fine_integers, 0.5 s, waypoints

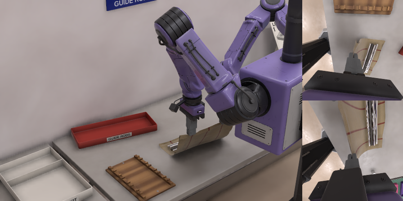R 309 -25 942, 0 0 -100, 96 -28 0, 2. L 347 121 940, 1 -1 -100, 96 -28 1, 2. Base. Camera -582 1209 1815, 64 -61 -46, -70 -72 -2
30888,-2539,94162,25148,18826,75,170,34652,12118,93958,25025,18808,51,169,0,0,0

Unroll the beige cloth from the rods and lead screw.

25451,-949,87370,25164,18853,63,0,29504,13737,87337,25044,18806,32,276,9,-1,-1
